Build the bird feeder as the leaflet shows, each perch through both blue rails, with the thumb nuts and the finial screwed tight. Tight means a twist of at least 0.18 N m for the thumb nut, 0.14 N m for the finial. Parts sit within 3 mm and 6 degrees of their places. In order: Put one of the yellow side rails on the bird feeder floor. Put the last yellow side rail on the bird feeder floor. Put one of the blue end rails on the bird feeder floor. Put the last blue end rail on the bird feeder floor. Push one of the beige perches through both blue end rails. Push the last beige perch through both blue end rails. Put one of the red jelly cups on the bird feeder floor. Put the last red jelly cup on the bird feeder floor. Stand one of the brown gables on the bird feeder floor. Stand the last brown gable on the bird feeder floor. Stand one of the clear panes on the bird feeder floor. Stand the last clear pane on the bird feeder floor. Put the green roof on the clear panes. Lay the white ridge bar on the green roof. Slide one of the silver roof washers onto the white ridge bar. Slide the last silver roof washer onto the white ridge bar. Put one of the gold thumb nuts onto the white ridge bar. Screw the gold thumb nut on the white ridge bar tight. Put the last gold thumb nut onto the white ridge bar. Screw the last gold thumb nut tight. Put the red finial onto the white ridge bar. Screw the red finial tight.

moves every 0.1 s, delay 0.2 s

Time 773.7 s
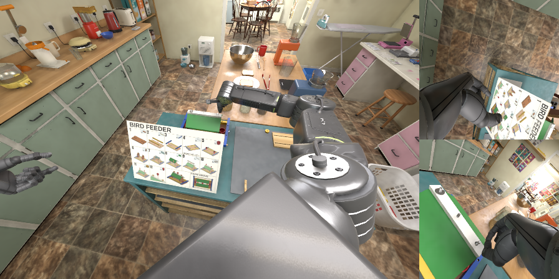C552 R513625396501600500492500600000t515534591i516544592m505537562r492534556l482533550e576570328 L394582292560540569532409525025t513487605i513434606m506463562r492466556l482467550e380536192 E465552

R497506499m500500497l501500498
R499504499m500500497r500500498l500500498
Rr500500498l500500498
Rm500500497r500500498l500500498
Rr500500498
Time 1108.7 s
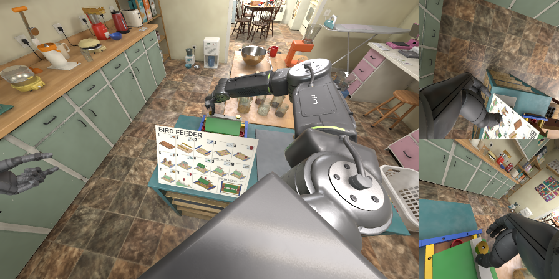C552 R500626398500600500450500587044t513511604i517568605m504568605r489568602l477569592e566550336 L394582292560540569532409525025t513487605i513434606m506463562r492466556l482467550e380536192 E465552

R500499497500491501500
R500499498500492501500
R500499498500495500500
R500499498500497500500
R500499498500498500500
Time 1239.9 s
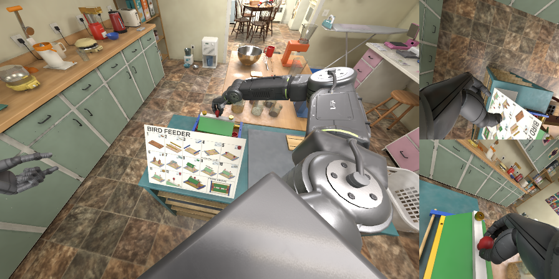C552 R510625392500600500436500577021t512522604i518556606m503556605r489549602l477551592e579552330 L394582292560540569532409525025t513487605i513434606m506463562r492466556l482467550e380536192 E465552

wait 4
R500499498
hold
hold
R500500499500514500500
R500500499500528500500
R500499499501538500500
R500499499501538500500
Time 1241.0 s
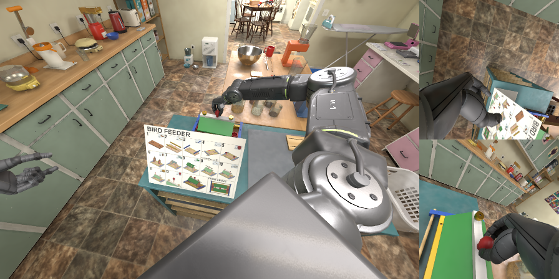C552 R510625392500600500439501579021t512522604i518556606m503556605r489549602l477551592e578552330 L394582292560540569532409525025t513487605i513434606m506463562r492466556l482467550e380536192 E465552

R500499499501527500500
hold
hold
hold
hold
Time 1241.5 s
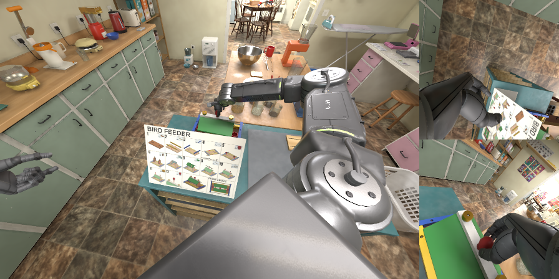C552 R510625392500600500480500598021t512522604i518556606m503556605r489549602l477551592e575553332 L394582292560540569532409525025t513487605i513434606m506463562r492466556l482467550e380536192 E465552

R500499499500514500500
R500499499500528500500e481499509
R500499499500537500500
R500499499501537500500
R500499498501526500500
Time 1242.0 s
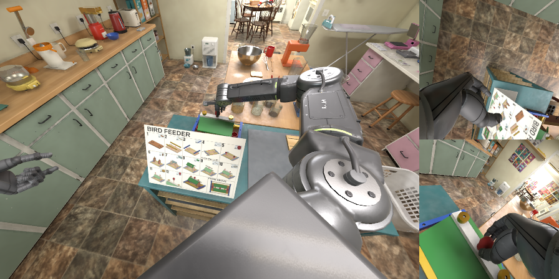C552 R510625392500600500500500600021t513522604i518556606m503556605r489549602l477551592e573553333 L394582292560540569532409525025t513487605i513434606m506463562r492466556l482467550e380536192 E465552

R500499498500514500500
hold
hold
hold
R500499499500513499500e486499505
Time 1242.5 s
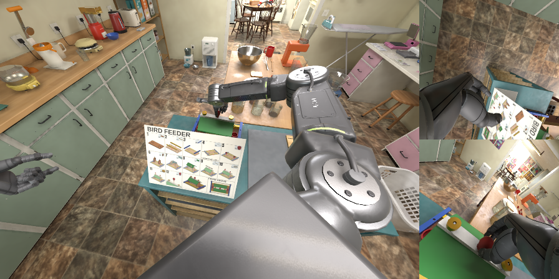C552 R510625392500600500529500596021t513522604i518556606m503555605r489549602l477551592e567554335 L394582292560540569532409525025t513487605i513434606m506463562r492466556l482467550e380536192 E465552

R500500499500527499500e472494509
R500500499500537500500e461488511 Le500499502
R500499499500538500500e459485510 Le500497501
R500499499501527499500
hold
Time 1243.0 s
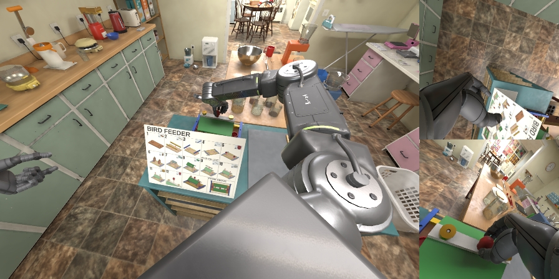C552 R510625392499600500557501582021t513522604i518556606m503555605r489549602l477551592e560551338 L394582292560540569532409525025t513487605i513434606m506463562r492466556l482467550e380536192 E465552

hold
R501499499500501500500
hold
Rt502510497i500493498m500497499
Rt501503500i500497500m500499500
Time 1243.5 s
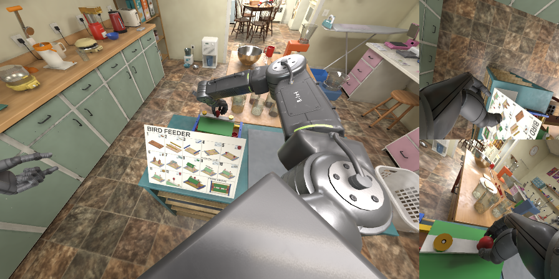C552 R510625392500600500571500570021t513522604i518556606m503555605r489549602l477551592e552549339 L394582292560540569532409525025t513487605i513434606m506463562r492466556l482467550e380536192 E465552

Rt500499500i500501500m500501500r500501500l500501500
Rt500499500i500501500m500501500r500502500l500502500
Rt500498500i500502500m500502500r500503500l500503500
Rt500498500i500502500m500503500r500503500l500503500
Rt500495500i500507500m500506500r500507500l500507500
Rt500490500i499511499m500511500r500512500l499514501
Rr500516500l499515500
Rl500512500
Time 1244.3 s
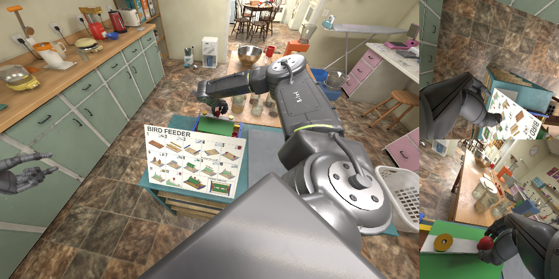C552 R510625392500600500571500570032t512517605i518562606m503561605r489555602l477557592e553549339 L394582292560540569532409525025t513487605i513434606m506463562r492466556l482467550e380536192 E465552

Ri500502500r500507500
hold
Rm501501500
hold
R500499499500498500500
R500499499500490500500
R501500499500479500500
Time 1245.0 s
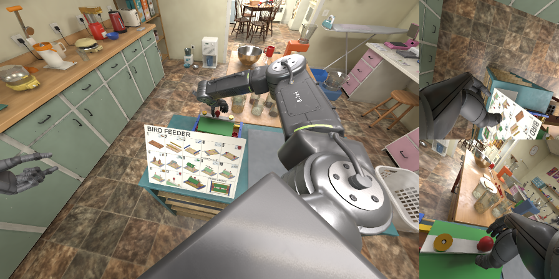C552 R510625392500600500571500570048t512509605i517570605m503569605r489570602l476571592e553549339 L394582292560540569532409525025t513487605i513434606m506463562r492466556l482467550e380536192 E465552

R501500499500465500500e526495494
R501500498500453501500
R500499498500446501500
R501499498500443501500
R501499498500443500500
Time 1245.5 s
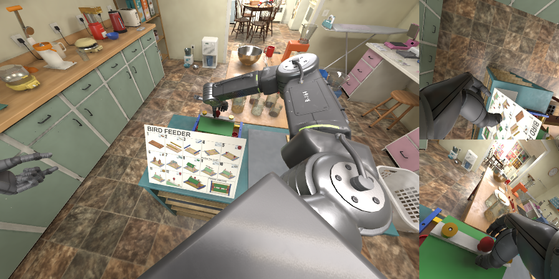C552 R510625392501600500540500591048t512509605i518569605m504570605r489570602l476571592e561548337 L394582292560540569532409525025t513487605i513434606m506463562r492466556l482467550e380536192 E465552

R501499499500443500500e530507487
R501499499500446501500
R501499499500450501500
R501498500501454502500
R501498500501455502500e501513499 Le500499502
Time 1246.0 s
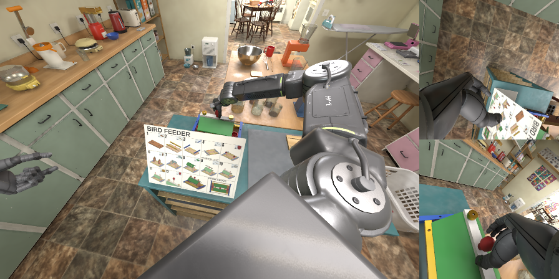C552 R510625392502600499457502590048t512509605i518569605m504570605r489570602l476571592e576549332 L394581292560540569532409525025t513487605i513434606m506463562r492466556l482467550e380535192 E465552

R501498500500454501500
R501498499500450501500
R500498499500448502500
R499498499500453503500
R499498498500463502500
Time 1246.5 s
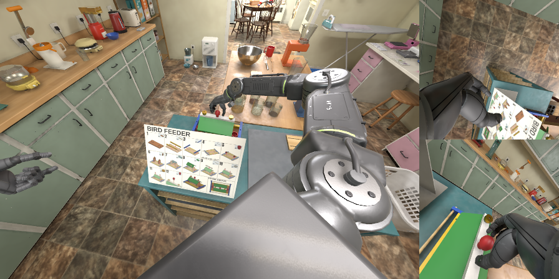C552 R510625392502600500408502539048t512509605i518569605m504570605r489570602l476571592e576554332 L394581292560540569532409525025t513487605i513434606m506463562r492466556l482467550e380535192 E465552

R499498498500478501500
hold
hold
hold
hold
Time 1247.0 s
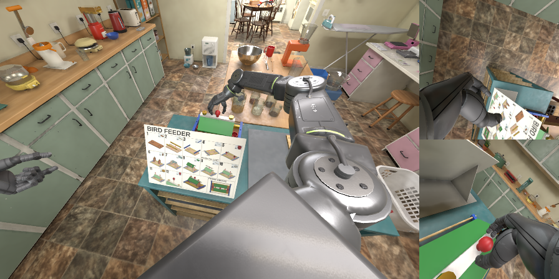C552 R510625392500600500400500490048t512509605i518569605m504570605r489570602l476571592e567559334 L394581292560540569532409525025t513487605i513434606m506463562r492466556l482467550e380535192 E465552

hold
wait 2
R501500498
R501501498t500503500i500497500m500497500r500497500l500498500
Rt500505500i500495500m500495500r500495500l500496500
Rt500505500i500495500r500495500
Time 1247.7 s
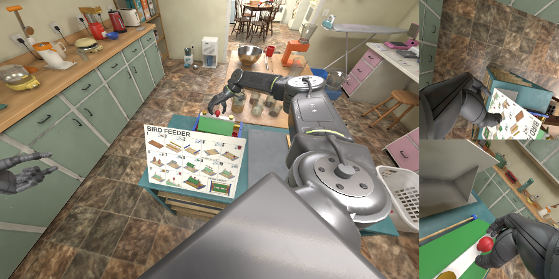C552 R510625392500600500400500490048t512509605i518569605m504570605r489570602l476571592e567559335 L394581292560540569532409525025t513487605i513434606m506463562r492466556l482467550e380535192 E465552

R500500499t500505500i500495500m500495500r500495500l500496500
Rt500504500i500495500m500495500r500495500l500496500
Rt500504500i500495500m500495500r500495500
Rt500504500i500495500m500495500r500495500l500496500
Rt500504500i500495500m500495500r500495500l500496500
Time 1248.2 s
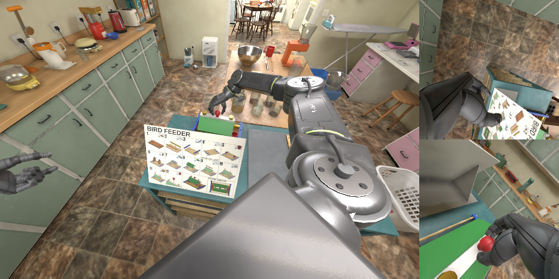C552 R510625392500600500400500490035t513515605i517563605m504563605r489563602l476566592e567560335 L394581292560540569532409525025t513487605i513434606m506463562r492466556l482467550e380535192 E465552

Rt500504500i500494500m500495500r500495500l500496500
Rt500505500i500494500m500495500r500495500l500496500
Rt500501500i500499500m500495500r500495500l500495500
Rt500505499i500497499m500499499r500495500l500492500
Rt501511497i500495498m500499499
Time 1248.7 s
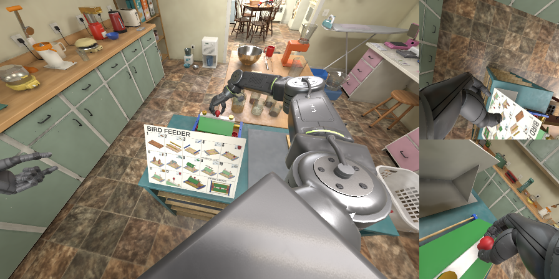C552 R510625392500600500400500490024t513519605i518556606m504556606r489555602l476560592e567560335 L394581292560540569532409525025t513487605i513434606m506463562r492466556l482467550e380535192 E465552

Rt501513497i500493498m500498499
Rt501510498i500495499m500498499
Rt501510498i499493499m500496499r500499500l501499500
R500499499500502500500
R500499498500513500500i499492498
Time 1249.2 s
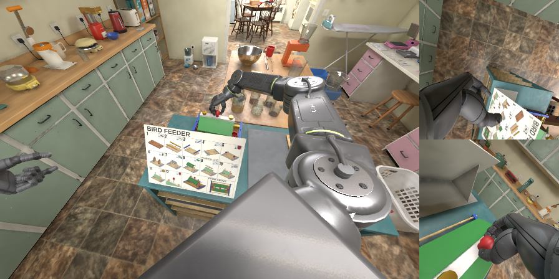C552 R510625392500600500400500490023t513521604i518556606m504556605r489550602l476552592e567560335 L394581292560540569532409525025t513487605i513434606m506463562r492466556l482467550e380535192 E465552

R500499498500526500500t501511498e519490493
R500499499500536500500t501511497
R500499499500537500500t501513497
R500499499501526501500t502514496i500492497m500496498
R500499499501513501500
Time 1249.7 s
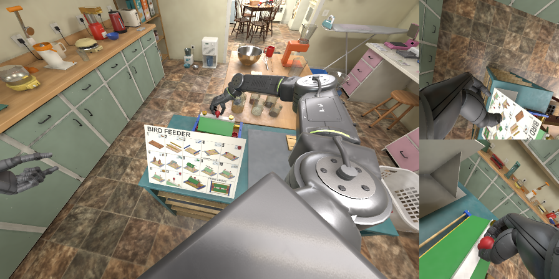C552 R510626392501600500402501522022t512521605i517555606m504556605r489549602l477551592e572557333 L394582292560540569532409525025t513487605i513434606m506463562r492466556l482467550e380535192 E465552

Rm500495498
hold
hold
R500498499500514500500
R501499499500528500500
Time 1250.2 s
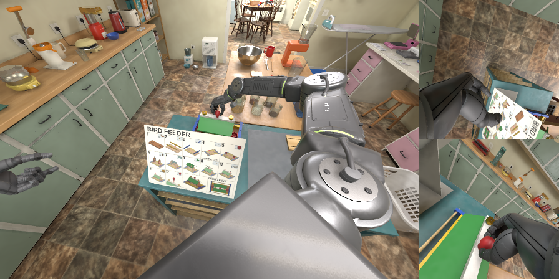C552 R510626392500600500408500538022t512521604i518555605m503556605r489549602l477551592e576555331 L394582292560540569532409525025t513487605i513434606m506463562r492466556l482467550e380535192 E465552

R500499498500537500500
R500499498500537500500e500487501
R500499498500526501500
hold
hold
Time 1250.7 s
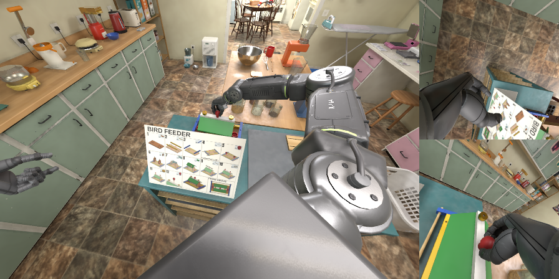C552 R510626392501600500431501573021t512522604i518556605m503556605r489549602l477551592e578551330 L394582292560540569532409525025t513487605i513434606m506463562r492466556l482467550e380535192 E465552

R501499498500501500500
hold
hold
R500499498500514500500
R499499499500527500500
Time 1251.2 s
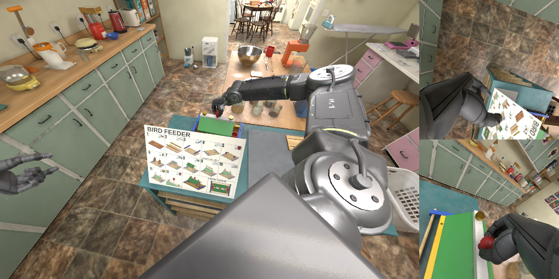C552 R510626392500600500436500577021t512522604i518556605m503556605r489549602l477551592e578551330 L394582292560540569532409525025t513487605i513434606m506463562r492466556l482467550e380535192 E465552

R499499499500537500500
R500499499501538500500e485500508
R500499499501527500500 Le499503502
hold
hold
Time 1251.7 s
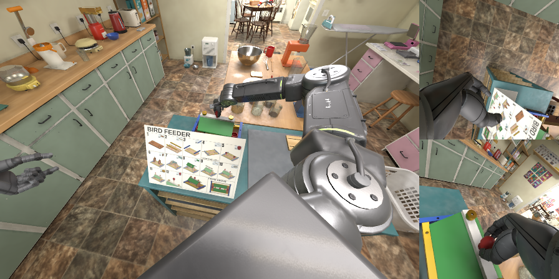C552 R510626392500600500474500596021t512522604i518556605m503556605r489549602l477551592e576551332 L394582292560540569532409525025t513487605i513434606m506463562r492466556l482467550e380536192 E465552

hold
hold
R500499498500514500500
R500499498500528500500
R500500498500538500500t503512497i499490498
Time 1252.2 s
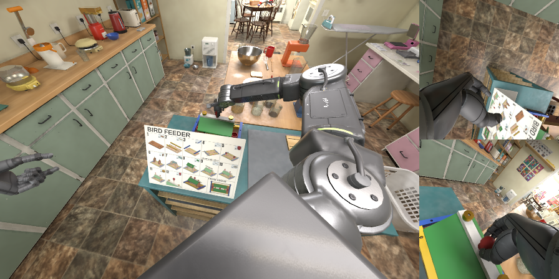C552 R510626392500600500481500598021t512522604i518556605m503556605r489549602l477551592e574551332 L394582292560540569532409525025t513487605i513434606m506463562r492466556l482467550e380536192 E465552

R500500499500538499500
R500500499500526499500
R500500498500513499500
R500500498500504500500
hold
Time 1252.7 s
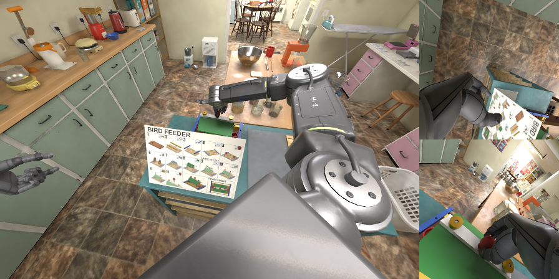C552 R510626392500600500527500596021t513522604i518556606m503556605r489549602l477551592e566553336 L394582292560540569532409525025t513487605i513434606m506463562r492466556l482467550e380536192 E465552

hold
R501500499500514500500e486498505
R501500499500528500500
R501500499500537500500e465494510
R500500498500537500500e461491509 Le500498502
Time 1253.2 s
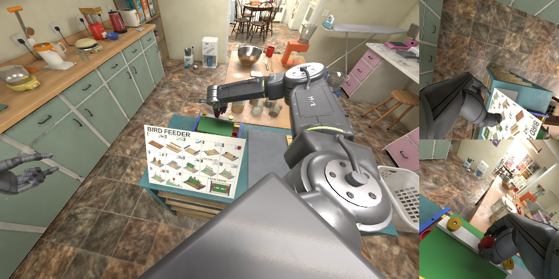C552 R510626392500600500537500593021t513522604i518556606m503556605r489549602l477551592e564552336 L394582292560540569532409525025t513487605i513434606m506463562r492466556l482467550e380536192 E465552

R500500498500527499500
hold
hold
R501500499
hold
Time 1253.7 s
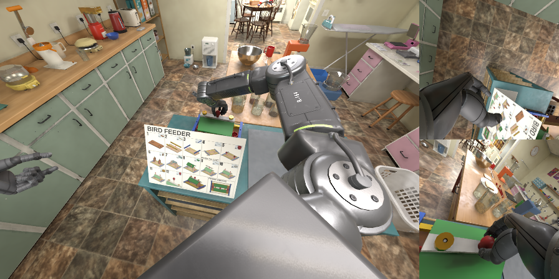C552 R510626392500600500571500571021t513522604i518556606m503556605r489549602l477551592e553549339 L394582292560540569532409525025t513487605i513434606m506463562r492466556l482467550e380536192 E465552

Rt501509498i499492498m501496499
Rt500503500i500497500m500499500
Rt500499500i500501500m500501500r500501500l500501500
Rt500499500i500501500m500501500r500502500l500502500
Rt500498500i500502500m500502500r500503500l500503500
Rt500497500i500502500m500502500r500503500l500503500
Rt500495500i500506500m500506500r500507500l500507500
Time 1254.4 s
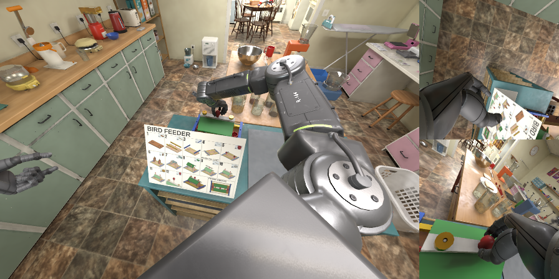C552 R510626392501600500571500571025t513520604i518558606m503558605r489551602l477553592e552549339 L394582292560540569532409525025t513487605i513434606m506463562r492466556l482467550e380536192 E465552

Rt500490500i499511499m500510500r500517500l501514500
Rt500491500m500510500l500513500
Rl500510499
Ri500502500r500505500l499506499
hold
R500499499500499501500
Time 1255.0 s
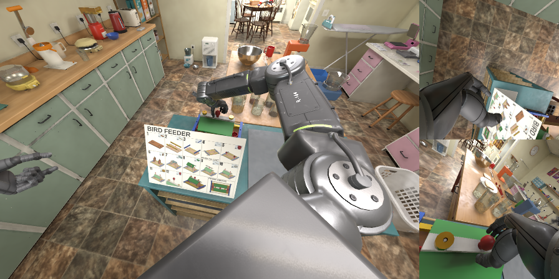C552 R510626392501600500571500571046t513510604i517569605m503569606r489568602l477568592e552549339 L394582292560540569532409525025t513487605i513434606m506463562r492466556l482467550e380536192 E465552

R500499499500490501500
R501499499500479500500
R501499499500465500500e524493495
R501499498500453500500e536497491
R501499498500446501500
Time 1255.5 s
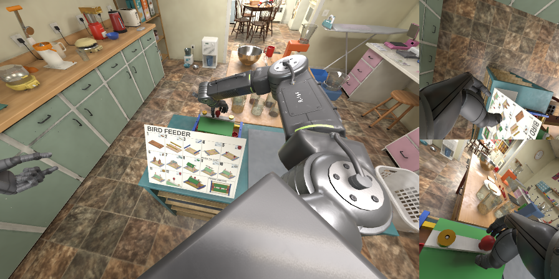C552 R510626392500600500563500578048t513509604i518570606m503570606r489570602l477572591e555549339 L394582292560540569532409525025t513487605i513434606m506463562r492466556l482467550e380536192 E465552

R501499498500443501500
R501499498500443501500e538506485
R502499498500443501500
R502500498500446501500
R502498499501450501500
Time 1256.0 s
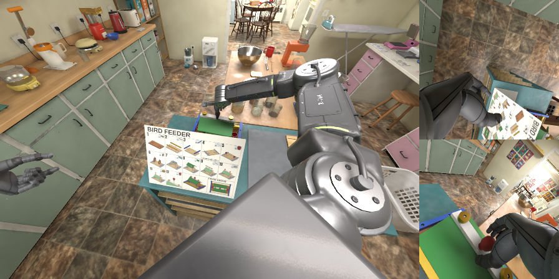C552 R510626392501600499489501599048t513509604i518570606m503570606r489570602l477572591e571549334 L394582292560540569532409525025t513487605i513434606m506463562r492466556l482467550e380536192 E465552

R501498500501454501500
R501498501501456501500e502514499 Le500499502
R500498501501456502500
R501499500500452502500
R500498499500448502500
